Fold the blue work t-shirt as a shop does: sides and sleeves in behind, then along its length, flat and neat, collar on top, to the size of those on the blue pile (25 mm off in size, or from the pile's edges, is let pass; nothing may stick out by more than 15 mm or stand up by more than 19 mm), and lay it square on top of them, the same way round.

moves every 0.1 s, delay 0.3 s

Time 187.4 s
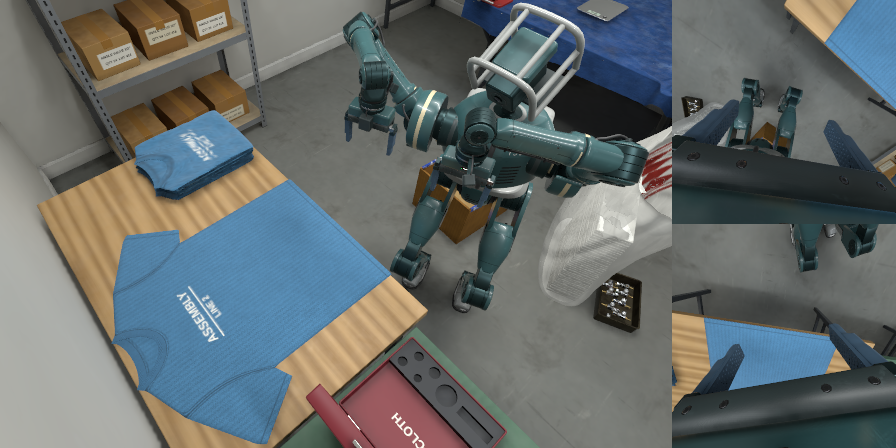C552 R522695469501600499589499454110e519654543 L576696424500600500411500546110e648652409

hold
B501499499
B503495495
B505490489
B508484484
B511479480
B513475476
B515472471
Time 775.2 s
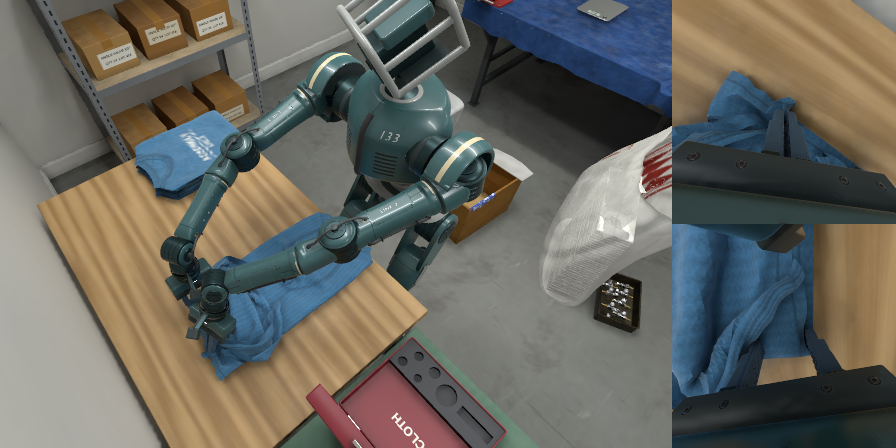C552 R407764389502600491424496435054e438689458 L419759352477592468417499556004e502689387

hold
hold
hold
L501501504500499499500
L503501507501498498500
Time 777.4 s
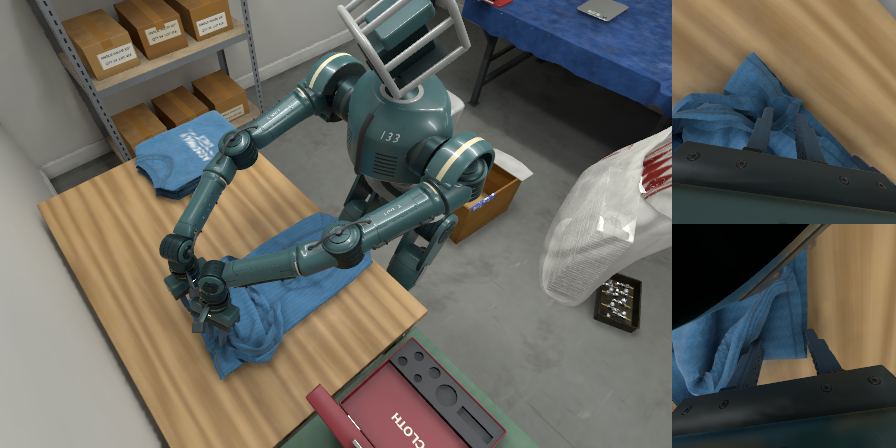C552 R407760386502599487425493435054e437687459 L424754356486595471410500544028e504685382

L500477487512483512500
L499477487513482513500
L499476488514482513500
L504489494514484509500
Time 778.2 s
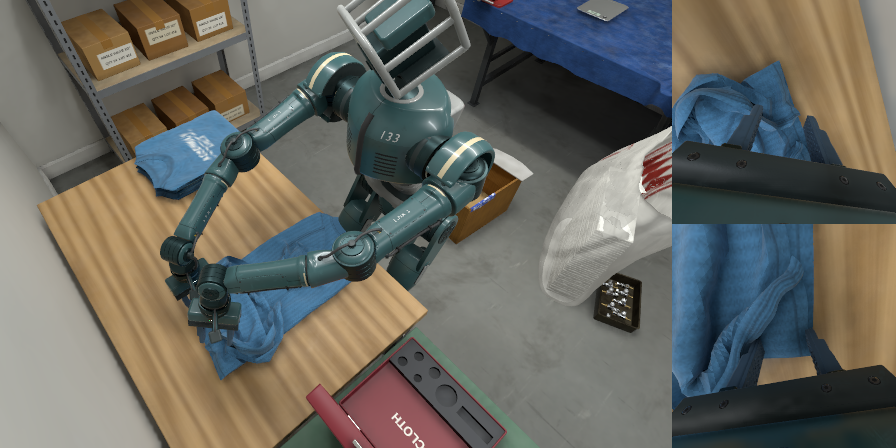C552 R407764388502600491424496435054e438689458 L427745351483597481401483503054e510680370

L506495494506485504500
L506495493506485504500
L505495493506485503500
L505496494506485503500
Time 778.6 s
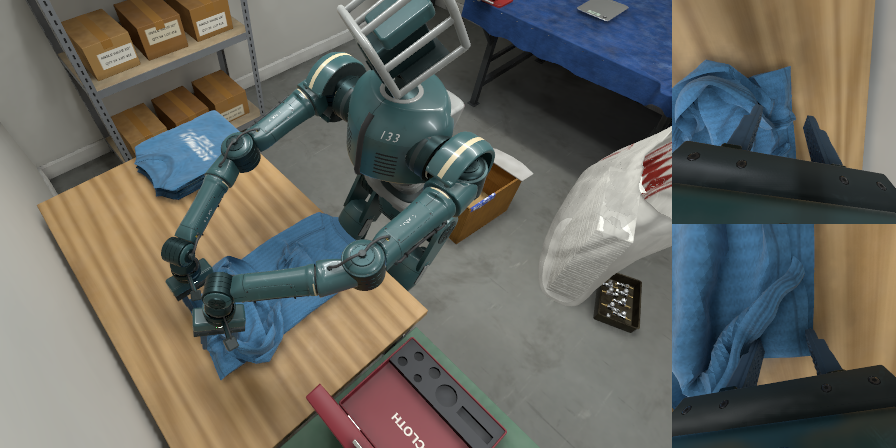C552 R407764388501600492424496435054e439689458 L430743349480597486405478478054e515680365

L506495494506485503500
L506495494506485504500
L505495494505486503500
L503498496503491502500
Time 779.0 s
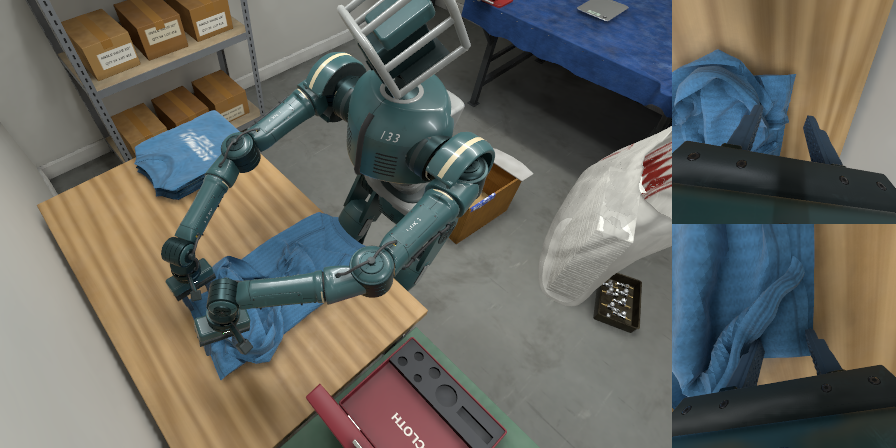C552 R407764388501600492424496435054e439689458 L432741346478597490414476455054e518680361

hold
hold
hold
L497508498499500499496
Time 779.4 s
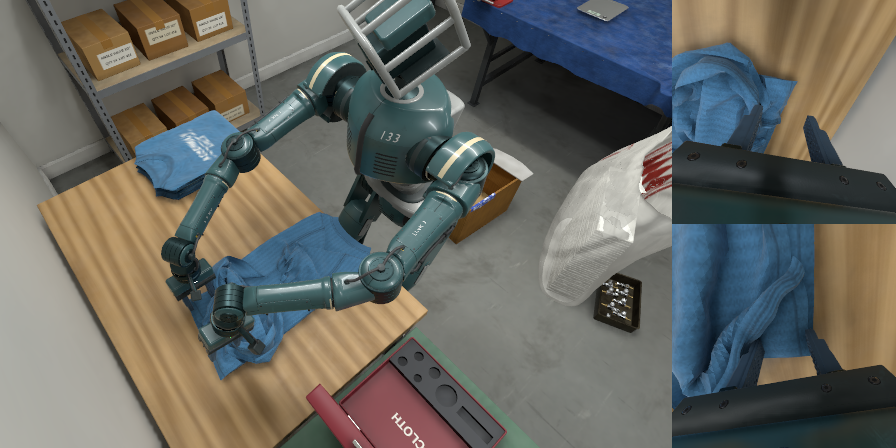C552 R407764388501600492424496435054e439689458 L435739344475597493426476437054e522679357

L494515496
L493519495499500499500
L493519494499500499500
L493518495498499499500
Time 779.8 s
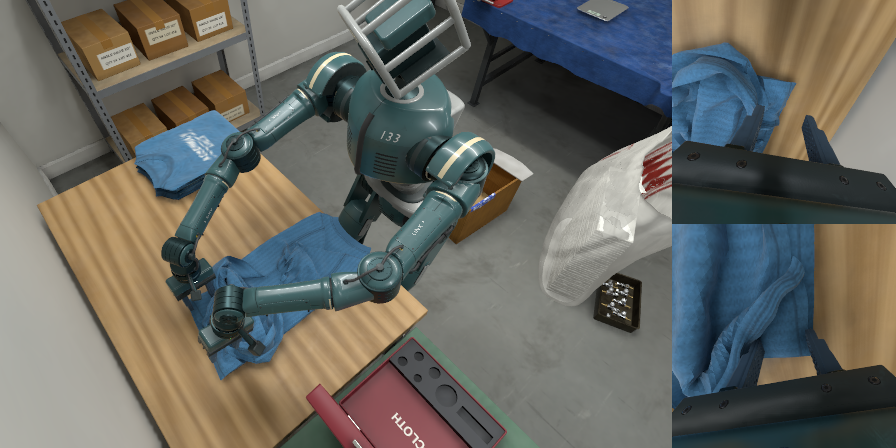C552 R407764388501600492424495435054e439689458 L434741343476597492426476437050e521680358

L494518496
L497517498499500499500
L500516500500500499500
L502516502501500498500
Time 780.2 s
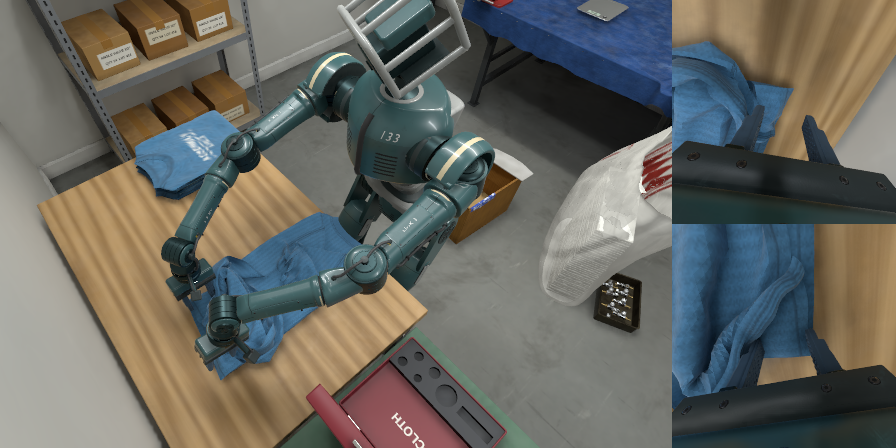C552 R407764388501600492424496435054e439689458 L431749341477597490426476437050e515683365

L503516503502500498500
L505513505502500498500
L507511506503500497500
L506507503
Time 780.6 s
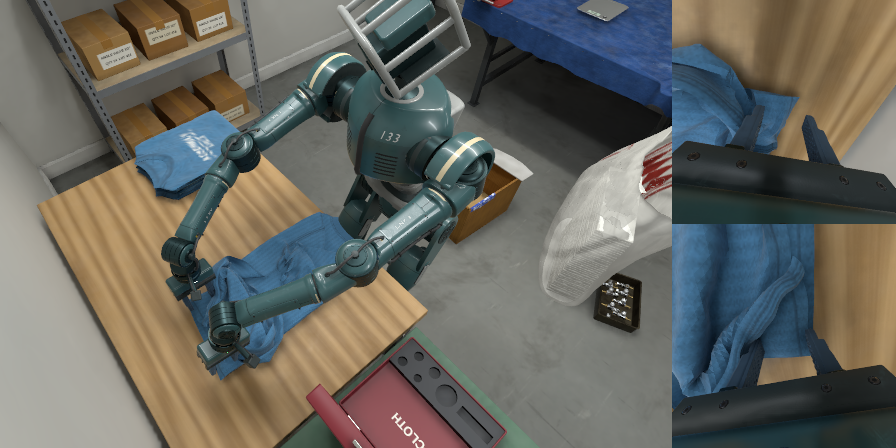C552 R407764388501600492424496435054e439689458 L431756341479597491425478437050e511687371

hold
hold
L500500500
hold
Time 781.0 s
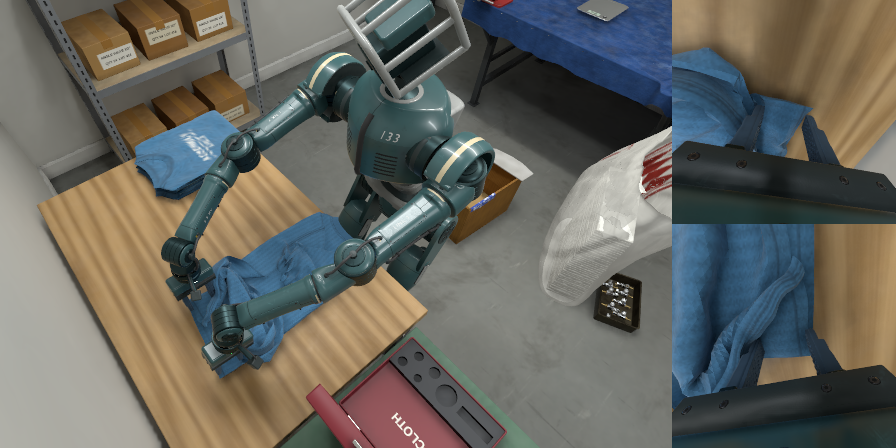C552 R407764388501600492424496435054e439689458 L433760343482598494425482436050e511689372

L500502500
L500503500
L500504500
L500504500
L500504501
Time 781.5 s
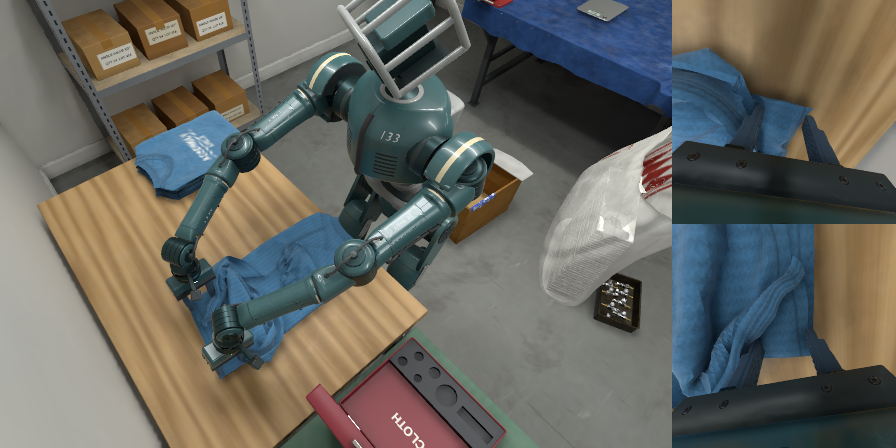C552 R407764388501600492424496435054e439689458 L433760342482598494425482436050e511689372

L500504501
hold
L500504500
hold
hold
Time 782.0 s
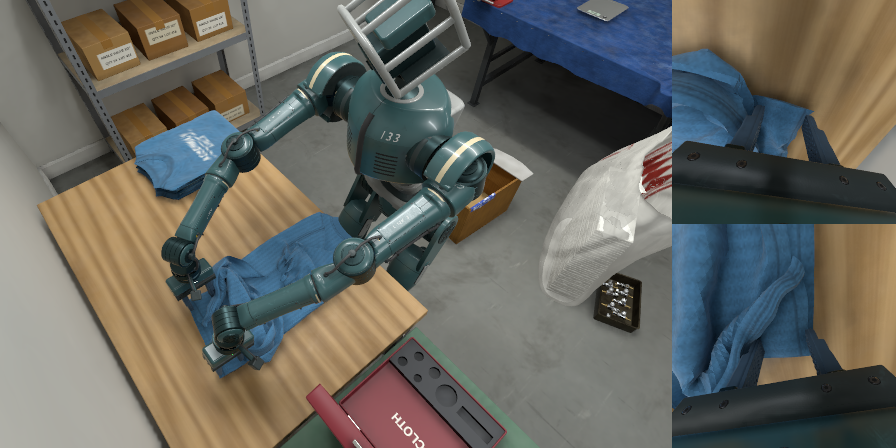C552 R407764388501600492424495435054e439689458 L433761342482598494425482436049e510689373

hold
L501504501
L502504502
L503504503
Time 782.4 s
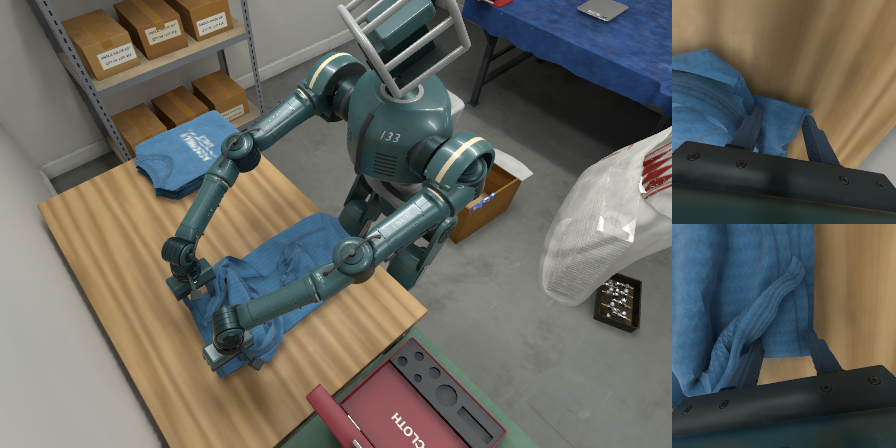C552 R407764388501600492424495435054e439689458 L433761342482598494425482436049e510689374

L504504504
L505504505
L506505505
L506505505
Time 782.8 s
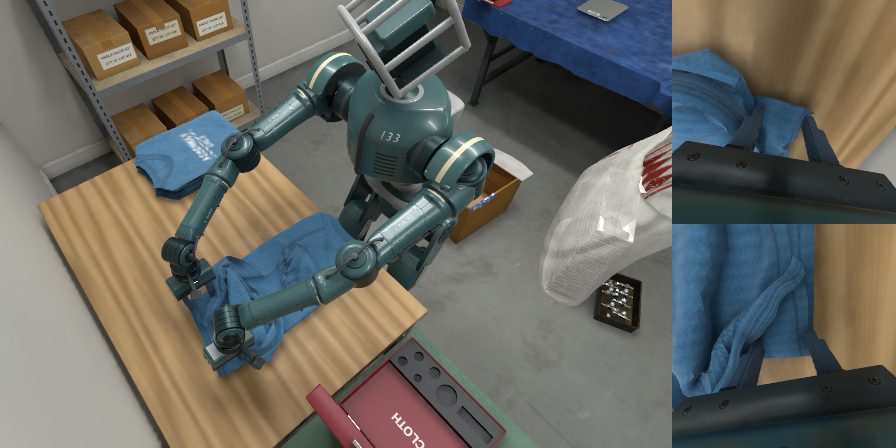C552 R407764388501600492424495435054e439689458 L433761343482598494425482436049e512689371

L505504504
L505504504
L506505505
L506505505
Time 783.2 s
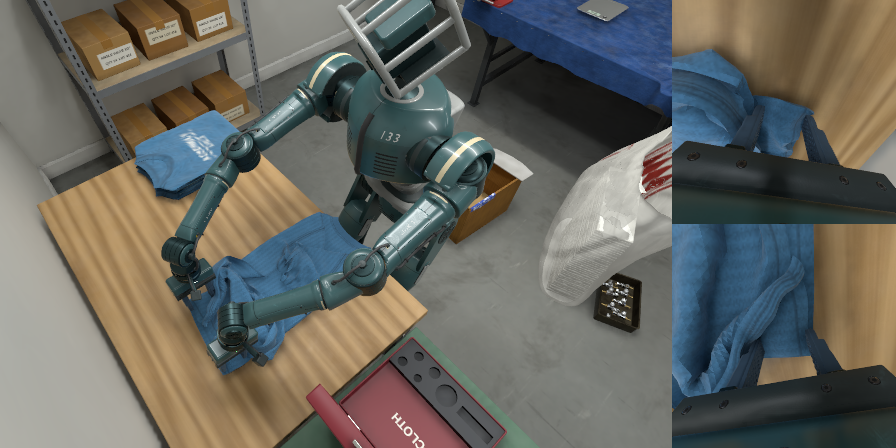C552 R407764388501600492424495435054e439689458 L435761345482598494425482436049e516690367

L506504504
L506505505
L506505504
L506505505
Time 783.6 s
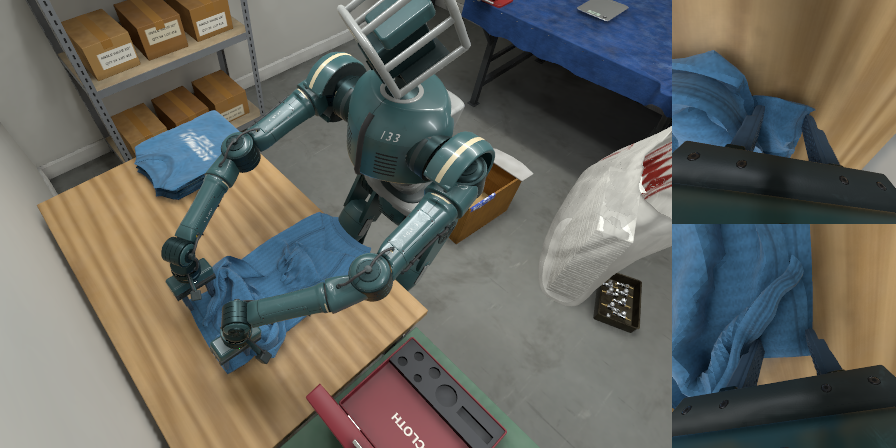C552 R407764388501600492424495435054e439689458 L437761346482598494425482436049e518690364

L506505505
L505505504
hold
hold
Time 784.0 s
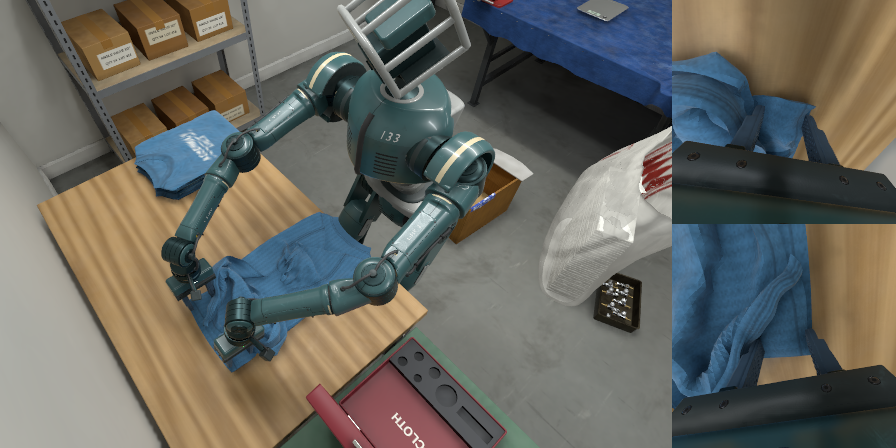C552 R407764388501600492424495435054e439689458 L439761348482598494425482436049e521690361

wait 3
R500501500500500500497
R500502500 L502505501501500497500
R501503501500501500500 L502506501503500495500
R500503501 L501506501504500495500
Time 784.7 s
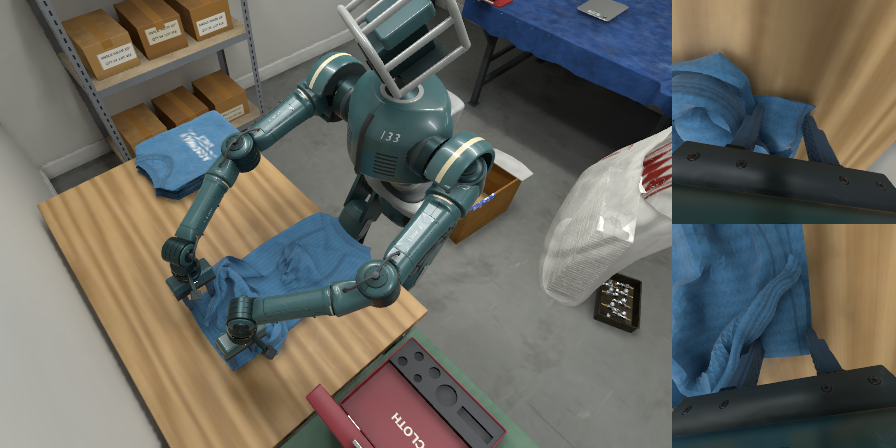C552 R407764388501600492424495435054e439689458 L440761349482598494425482436049e522690360

R500504500500500499500 L501506501504501495500
R500504500501500498500 L501506501504501495500
R500504500502500498500 L502506502504500495500
L502506502504500495500
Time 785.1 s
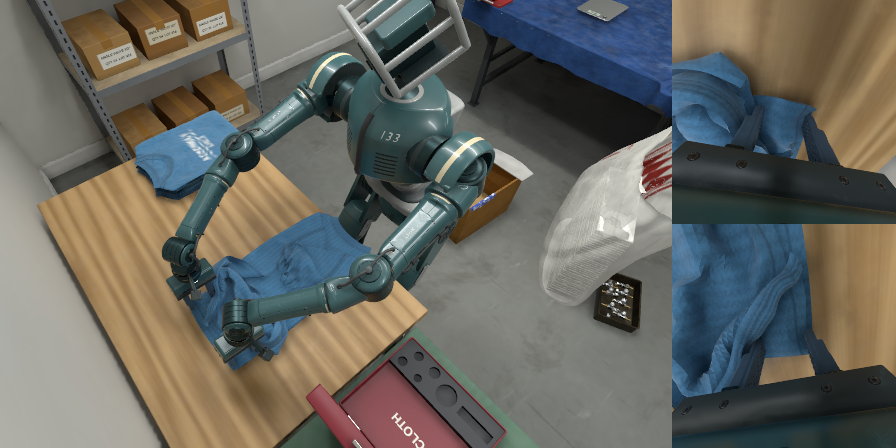C552 R407764389501600492424496435051e438689458 L440762348488599498424489436049e519690363

R500504500501500499500 L501506501503500496500
L501506501502500497500
L501505501
hold
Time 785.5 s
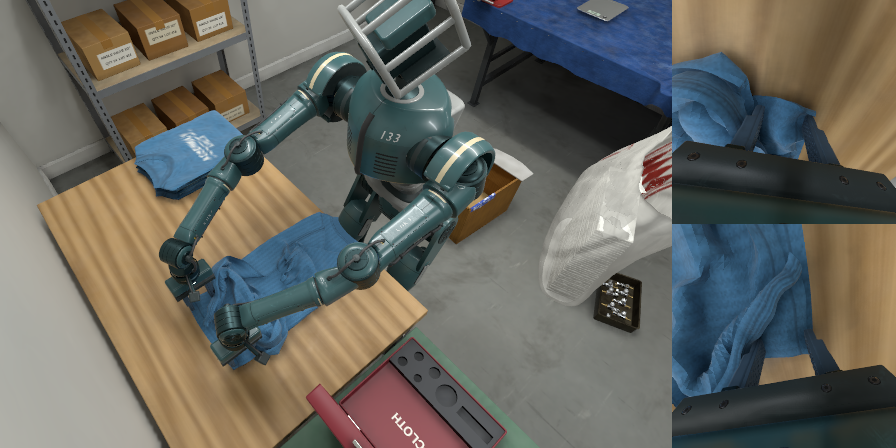C552 R407764389504600494424499435051e441689455 L440762349494600504424498435049e512690371

hold
hold
R500504500 L501505501
R500504500501500500500 L502505502
L503505503
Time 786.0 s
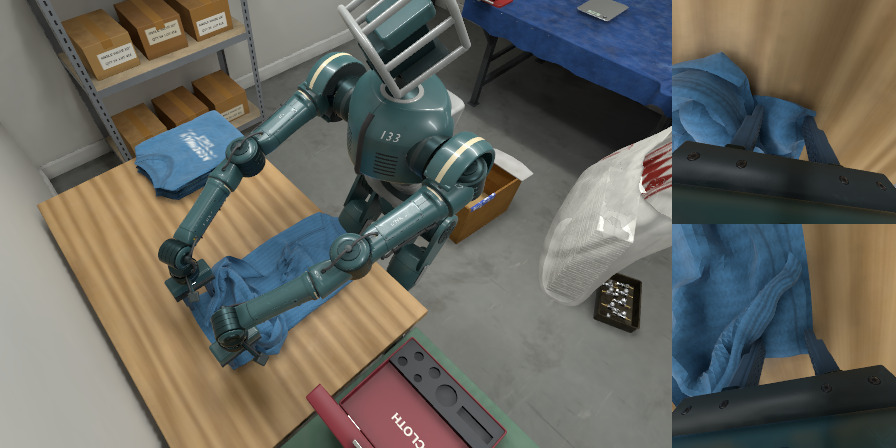C552 R407764389504600494424500436051e442689454 L440762349495600505424500435049e508689376

L504505503
R500505500 L504505503
R500505500501500499500 L503506502501501499500
L502506501502501498500
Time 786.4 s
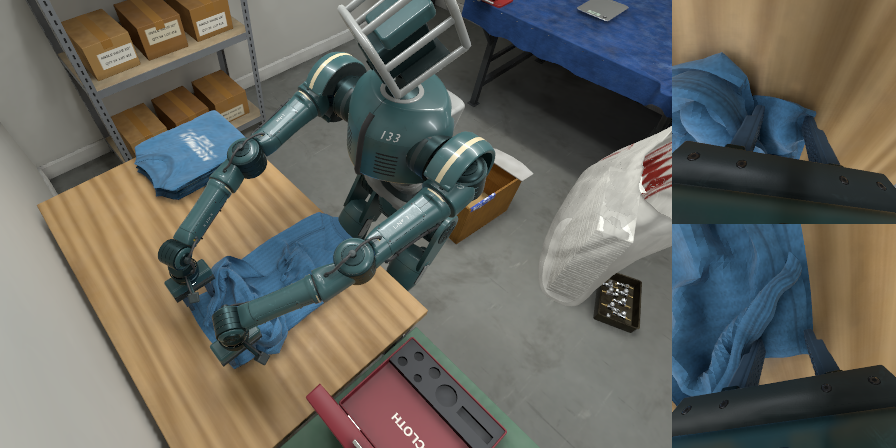C552 R407764389504600495424500436051e443689453 L440762349495600505424500435049e510690374

R500504500 L501506501502500497500
L502506502
hold
L502506501501500499500
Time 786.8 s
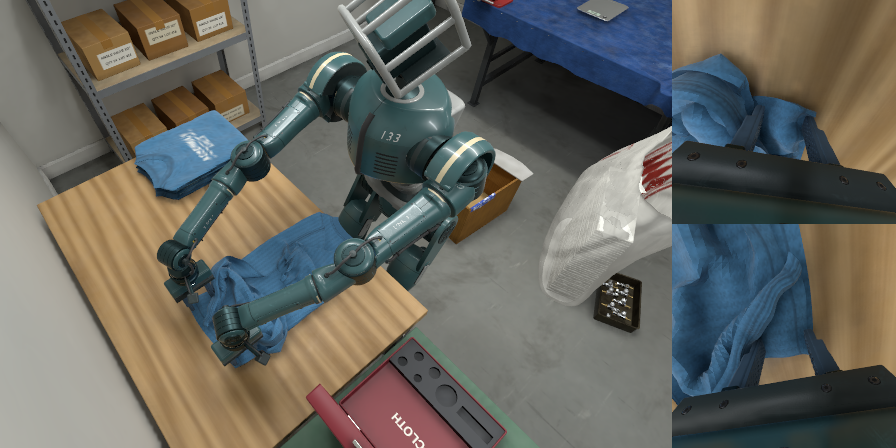C552 R407764389505600496423501436051e446689450 L441762349497600507423502436050e510690373

hold
hold
hold
R500504500500499500495 L502506501501500499496
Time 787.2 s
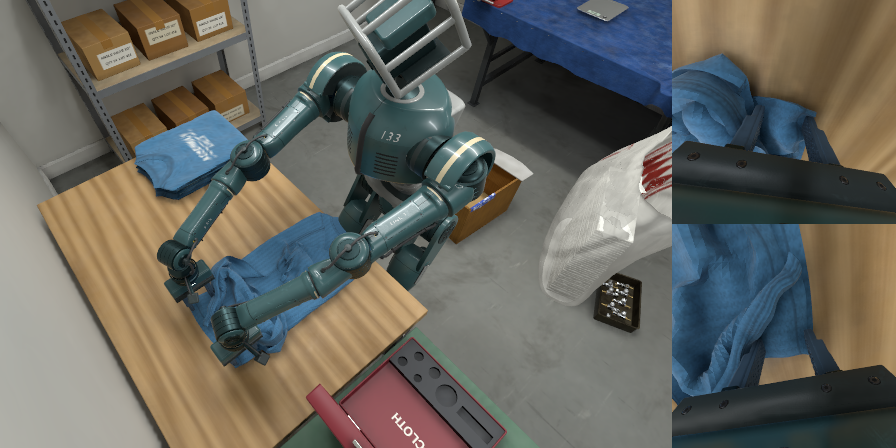C552 R407764389505600496424501436051e445689450 L441762350498600507424503435050e508689377

hold
L501505501
hold
R500505500500500499496 L501505501500500499496
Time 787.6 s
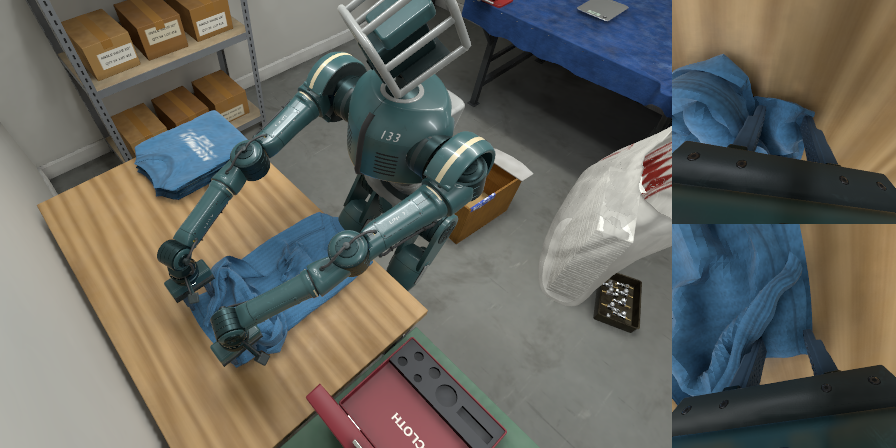C552 R407764389505600496424501435046e445689450 L441762350498600507424503435046e507689378

hold
R500504500
L501504501
R500505500500500500495 L501505501501500499496
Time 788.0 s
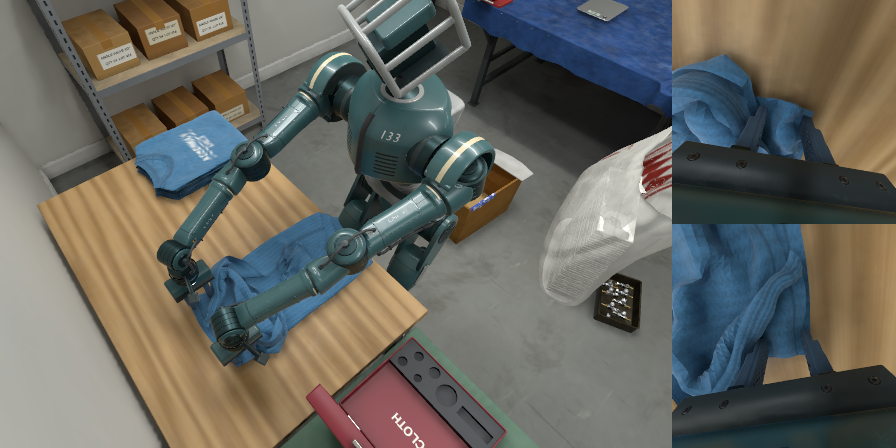C552 R407764389506600496424502435042e446689450 L441762350498600507424503436042e506689379

hold
R500504500 L501505501500500500497
hold
R500504500501500500496 L501505500500500500497
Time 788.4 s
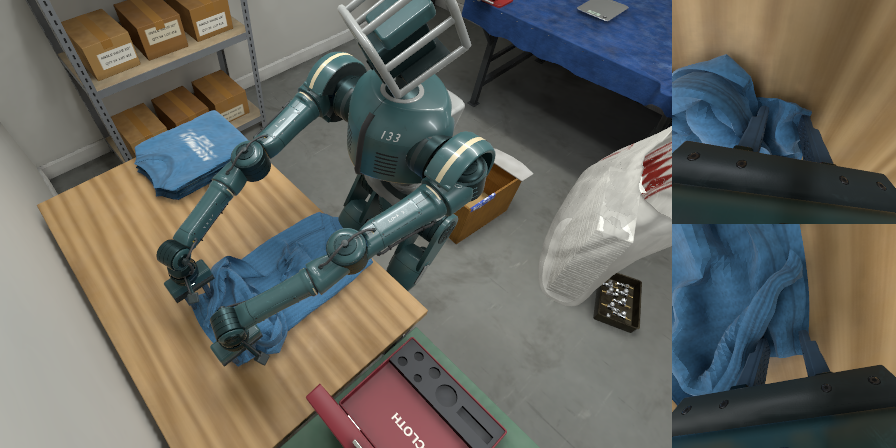C552 R407764389506600496424501435038e446689450 L441762350498600507424503436039e506689380

hold
R500505500500500500500
hold
R500504500500500500496 L501505500500500499496
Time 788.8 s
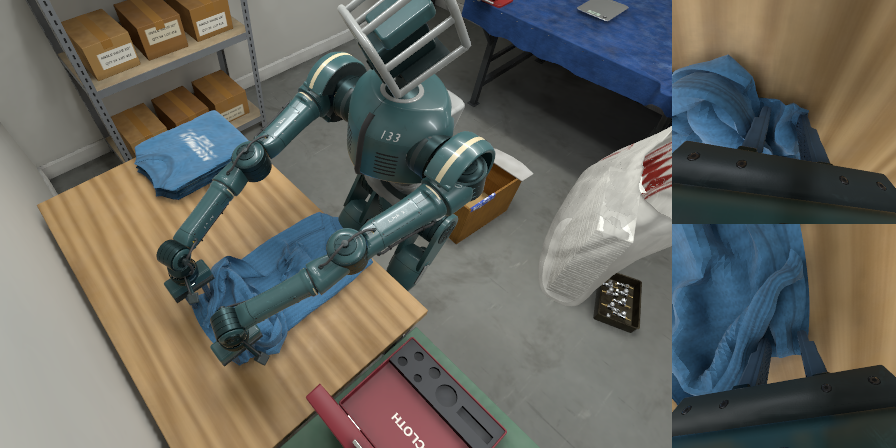C552 R407764389506600496424502435034e446689449 L441762350498600507423503436034e506689379

hold
R499504500500500500497
hold
R500505500500500500497 L500505500500500500496
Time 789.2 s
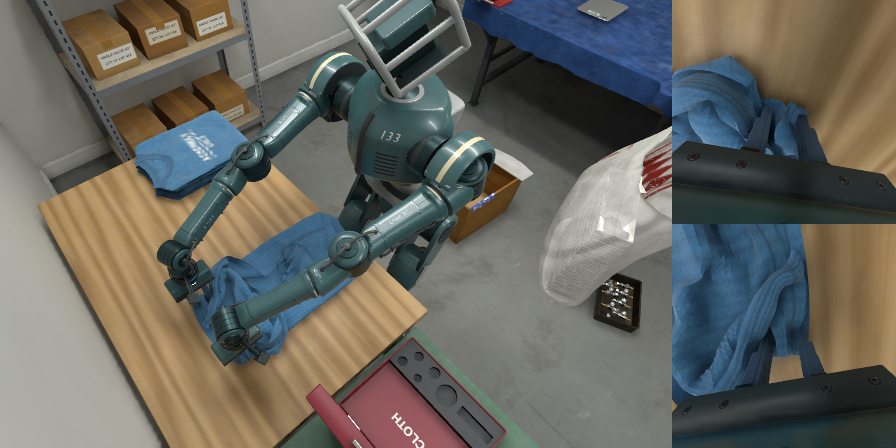C552 R407764389505600496424502435031e446689450 L441762350498600507423503436030e507689378

hold
R500504500 L500504500500500500497
L500505500
R500505500500500500496 L500505500500500500497
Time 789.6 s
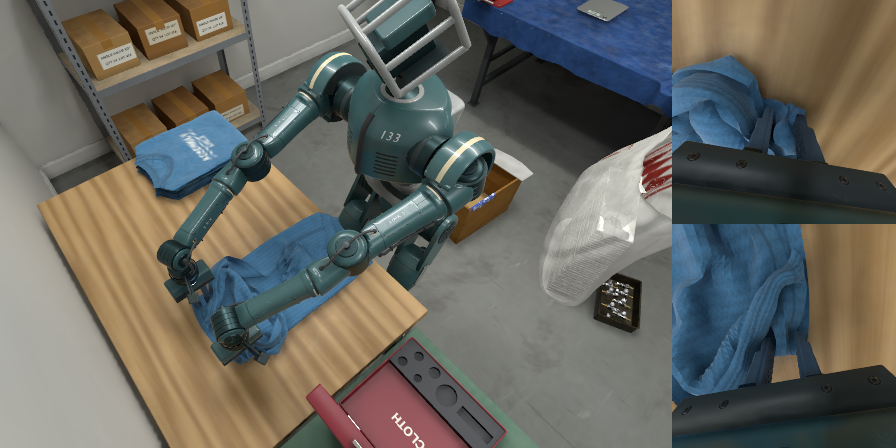C552 R407764389505600496424501435026e446689450 L441762350498600507423503436027e507689379

hold
R499504500
hold
R499505499500500500495 L500505500500500500496
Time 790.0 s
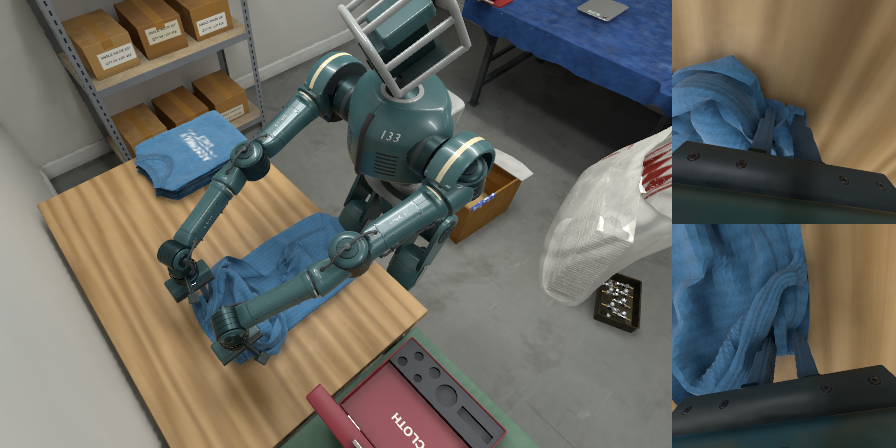C552 R407764389505600496424501435023e445689450 L441762350498600507423503436022e507689378

hold
R500504500
hold
R500504500500500500496 L500505499500499499496
hold
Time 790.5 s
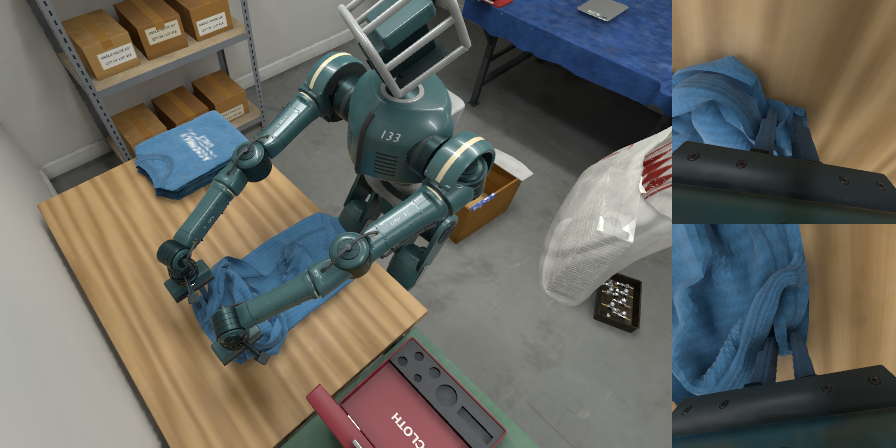C552 R407764389505600496424501435018e447689449 L441762350498600507423503436018e508689377

R499505499 L500505499500500500500
hold
R500504500500500500493 L500505499500500500493
R500504500500500500493 L500505499500500500493
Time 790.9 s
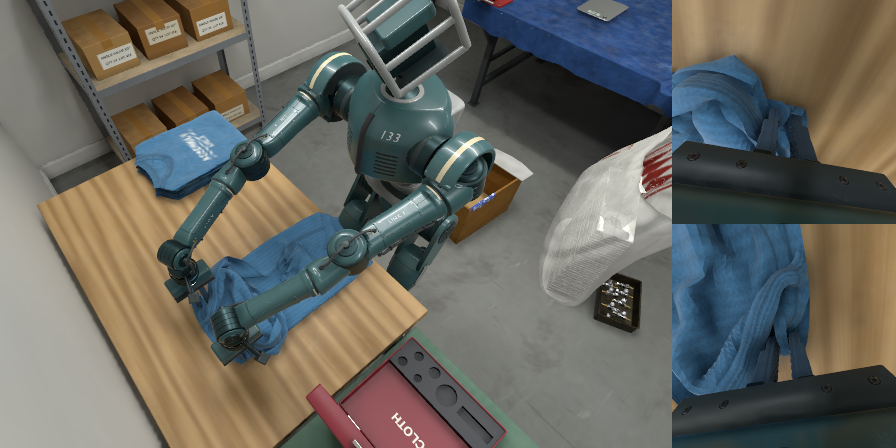C552 R407764389505600496424501435015e445689450 L441762350499600508424504435015e507689379

R499505500
hold
hold
hold
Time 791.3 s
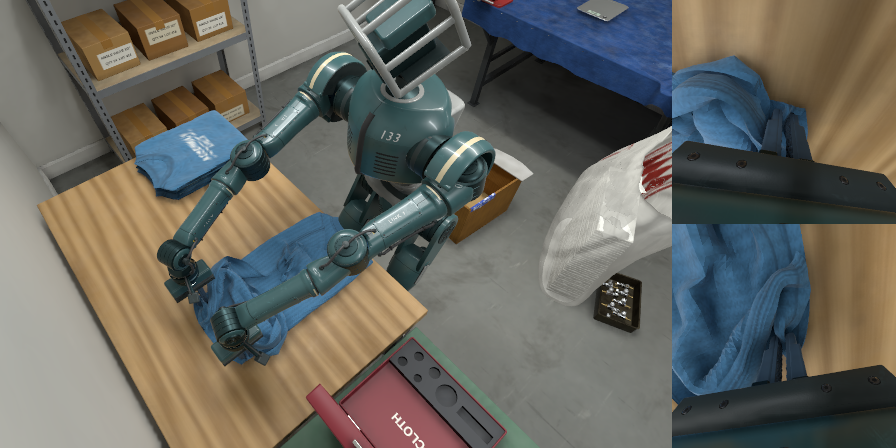C552 R407764389506600496424501435007e445689450 L441762350498600508423504436007e507689379

R499504500
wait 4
R499505500
hold
hold
R499504500
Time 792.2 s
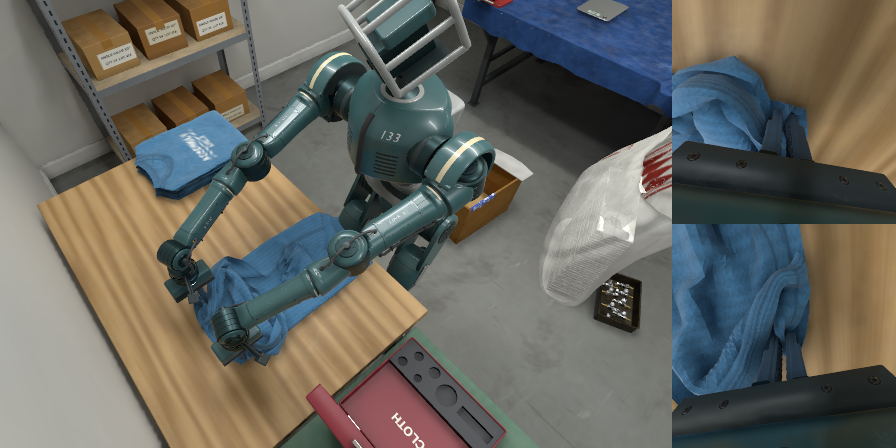C552 R407764389506600496424501435007e446689450 L441762350498600508423504436007e507689378

hold
hold
hold
R499505500
hold
hold
R499504500
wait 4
R499505500
hold
hold
R499504500
hold
hold
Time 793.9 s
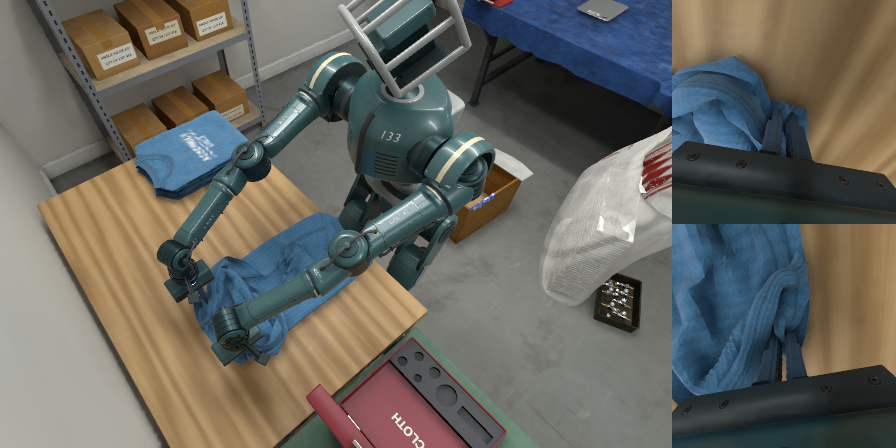C552 R407764389506600496424501435007e446689450 L441762350498600508423504436007e507689378

hold
hold
R499505500
hold
hold
R499504500
hold
hold
hold
hold
R499505500
hold
hold
R499504500
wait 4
R499505500
hold
hold
R499504500
hold
hold
hold
L500506500
hold
hold
R499499499500500501500 L497500497498500501500
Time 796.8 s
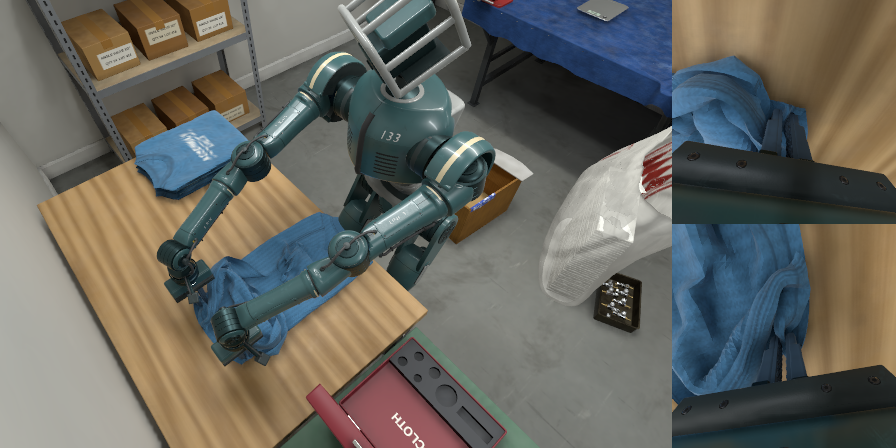C552 R407764389506600496424501435007e446689450 L441762350498600508423504436007e507689378

R499493500499500502500 L497495497496499503500
R499488501498500503495 L498491498495499504495
R500483501497501503500 L500485498496499504500
R499477500497500504500 L498477499496500504500
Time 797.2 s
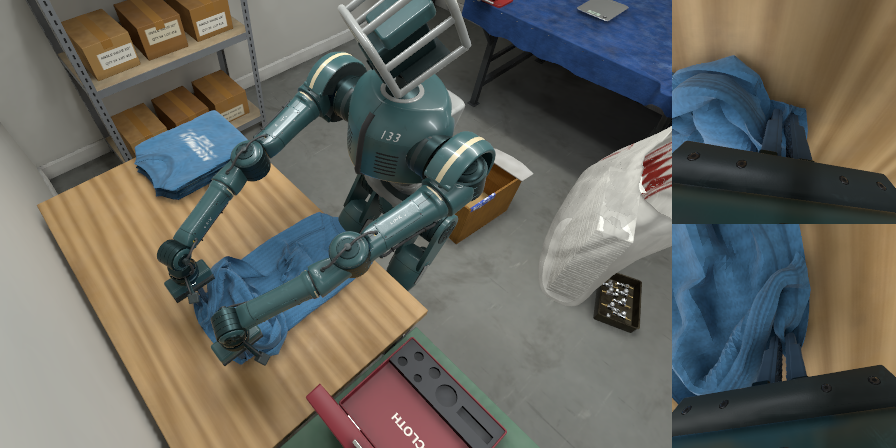C552 R407764389505600496424501435006e445689451 L441762350498600507423503436006e508689376

R498473499497500505500 L498473498495500504500
R499471499497500505500 L498471498495500503500
R498471499497500505500 L498471498496500503500
R498471499497500505500 L498471498496500504500
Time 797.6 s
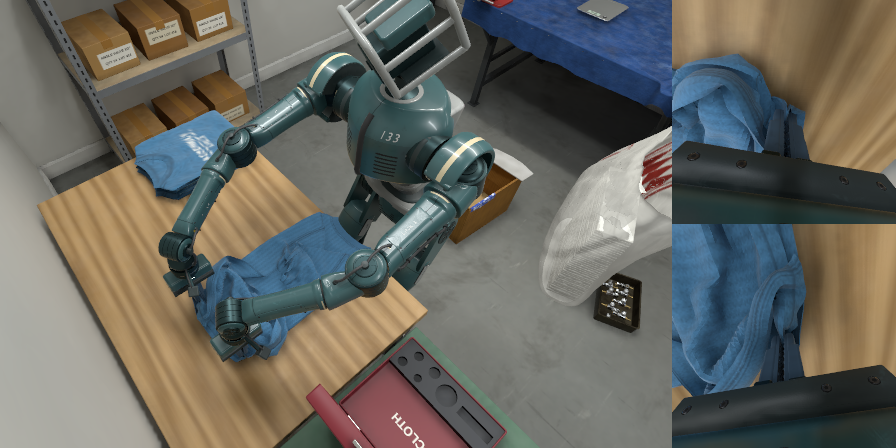C552 R407757389500600492424495435003e436685460 L441756349492600501424494435003e517687364

R499472500496500504500 L499472498496500505500
R500472500496500504500 L499471499496500505500
R499476500497500504500 L499475500497500504500
R500487499 L499487500
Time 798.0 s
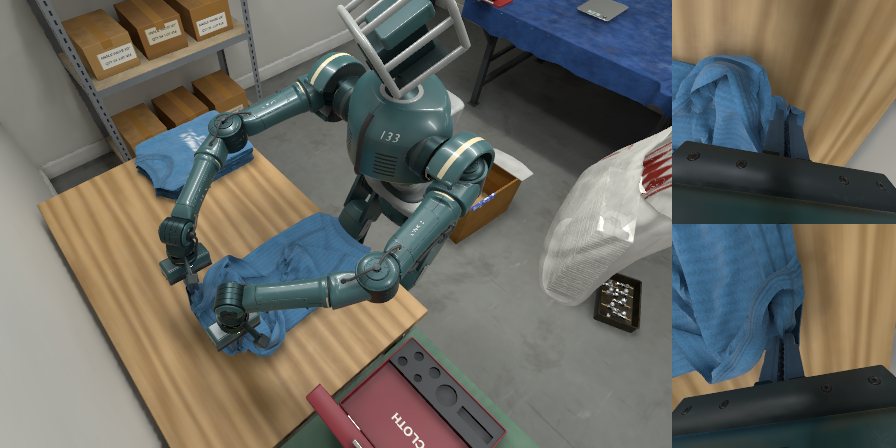C552 R406744388492599488424486436003e431678466 L440744349487599494425486436003e521681358

R500497499
hold
hold
hold
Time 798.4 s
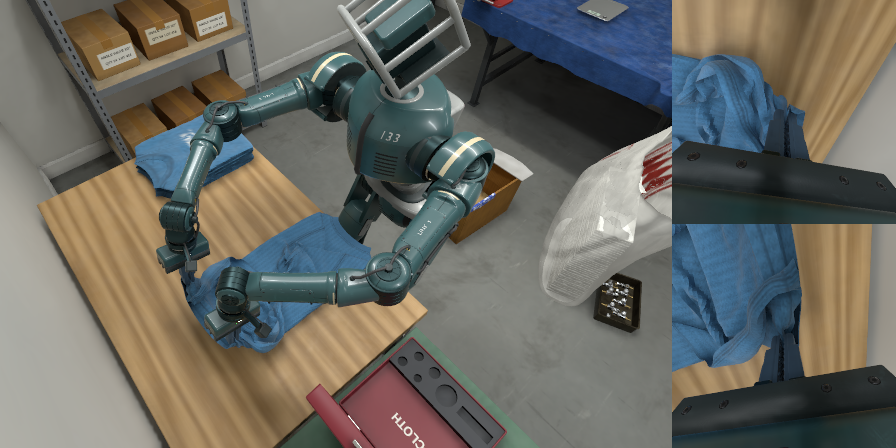C552 R406735388487598483425480437003e428673470 L440734348481598490425479437003e525676355

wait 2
R500489501498500502500 L500489500498500502500
R500478502496500504500 L501477500497500504500
R500472502495500504500 L502471499496500505500
R501474501496499504500 L501472499496500504500
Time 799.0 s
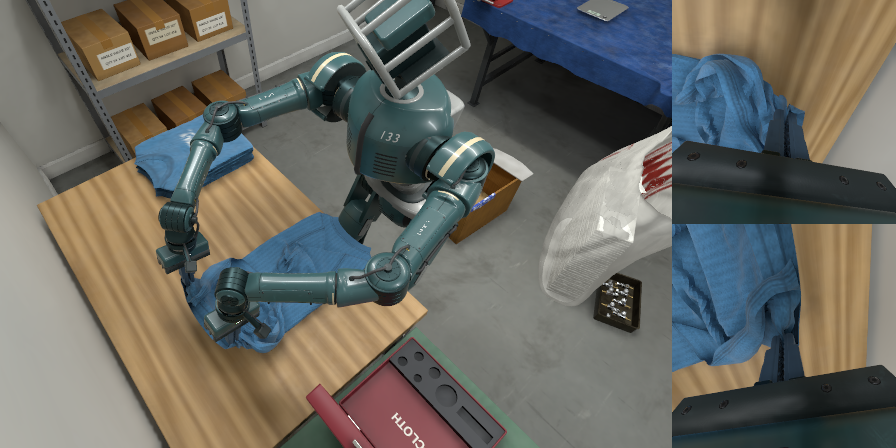C552 R406735388488598483425480437003e428673470 L440734348481598490425479437003e524676355

R500474501497500504500 L501474500497500504500
R500474502497500504500 L501474500497500504500
R501474502496500504500 L502474500496500504500
R502475503496500504500 L502474501497500504500
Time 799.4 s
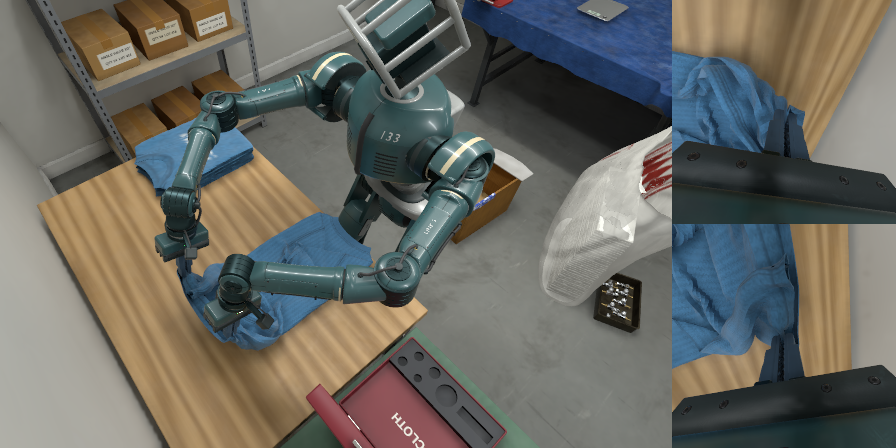C552 R406724388482596477427472438003e426668475 L440723348475596485427472438003e528671352

R501475503497500504500 L502474501497500504500
R501475502497500504500 L502475501497500503500
R502475502497500504500 L503475500497500503500
R502475503497500503500 L503475501497500503500
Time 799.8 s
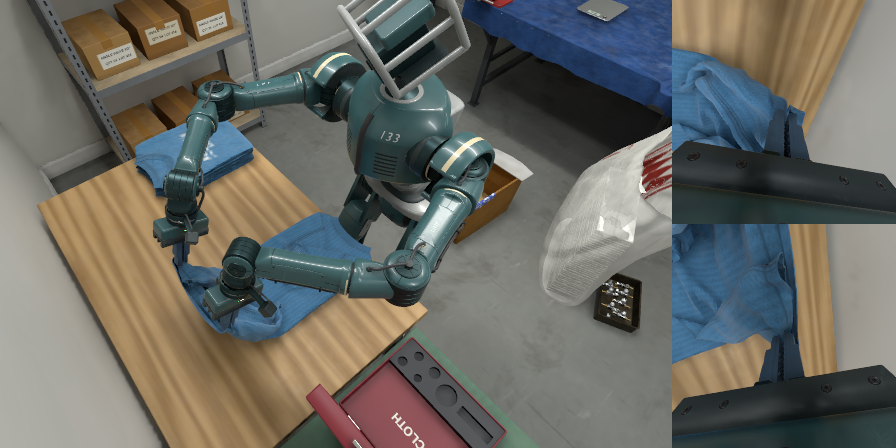C552 R406713389477593472429464440003e425663479 L441712348470593481429464439003e531666350

R503474504497500503500 L504473503496500504500
R504472505497500504500 L505472504496500504500
R505471506497500504500 L506471504497500503500
R505473506498500504500 L506473504498500503500
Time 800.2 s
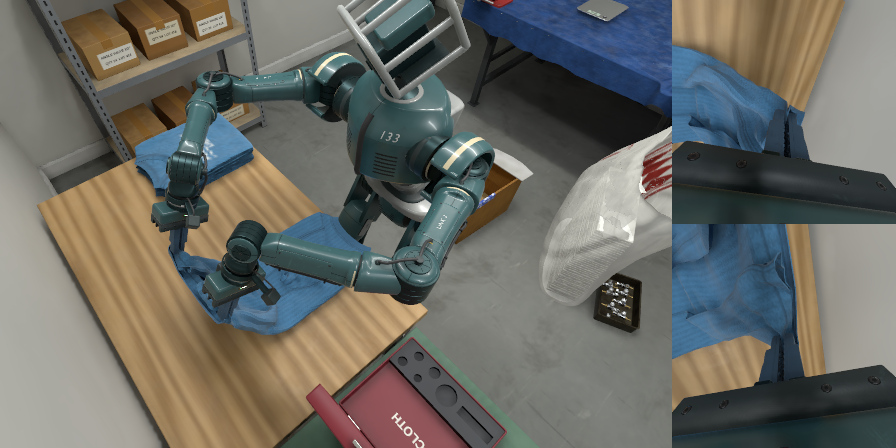C552 R407702390472591468431458441003e424659482 L442701349465591477431459441003e534661349

R503484504499500502500 L504484502498500502500
L501495500
hold
L500500500
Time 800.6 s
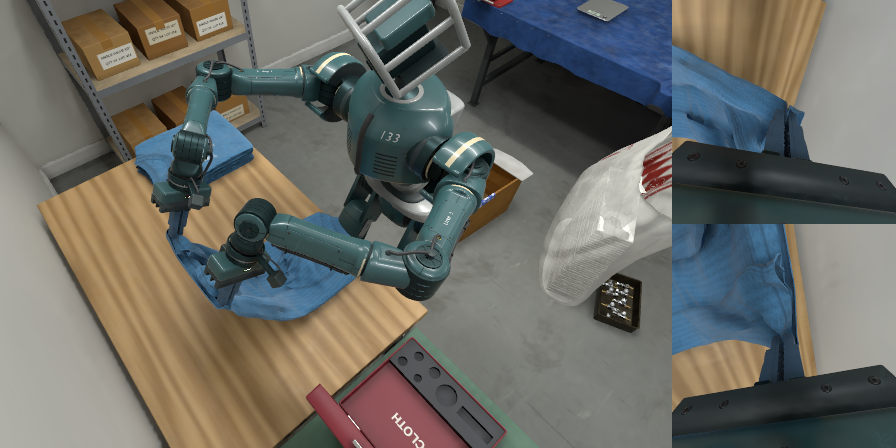C552 R409690392467587465433452443003e424654486 L444689351460588473433452443003e537656348

hold
hold
hold
hold
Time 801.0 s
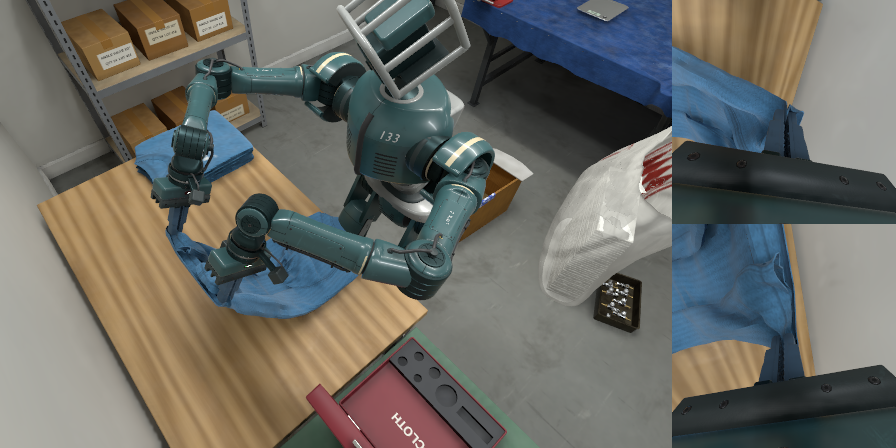C552 R409689392467587464433451443003e424653486 L444688351460587472433452444003e537655348

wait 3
R509502509503500497500 L510502509503500497500
R519504517506500493500 L520503518506500493500
R524504521508501492500 L525503521508500491500
R523504520508501492500 L523503520508500492500
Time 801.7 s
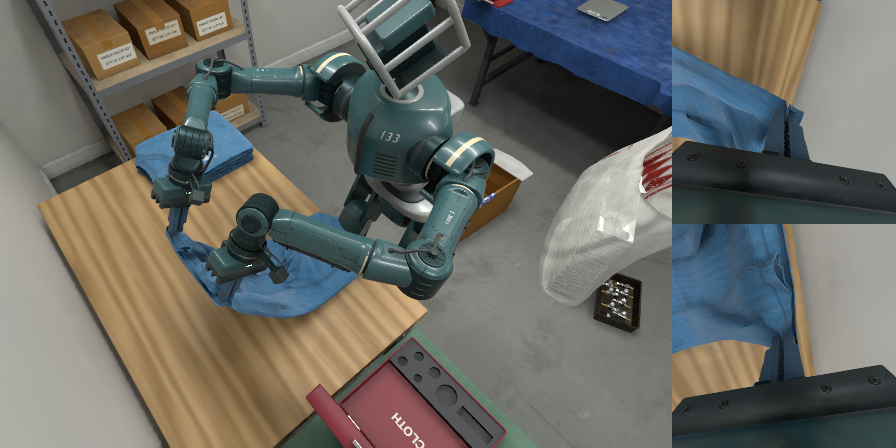C552 R410689393467588465433452443003e424653486 L445688351460588473433452443003e537655348

R514503512505500495500 L514503512505500495500
hold
R500500501 L500501500500500499500
L500500500
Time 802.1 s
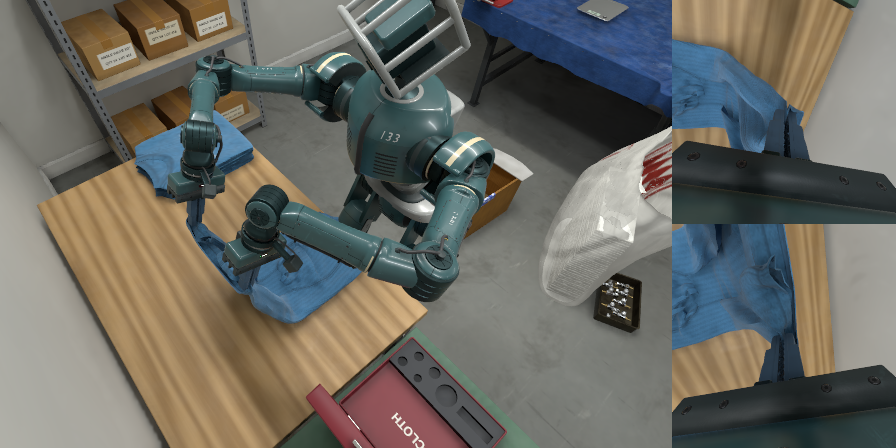C552 R419691401477594474428466439003e424653488 L455689360470594483428466439003e540655347

hold
hold
hold
hold
hold
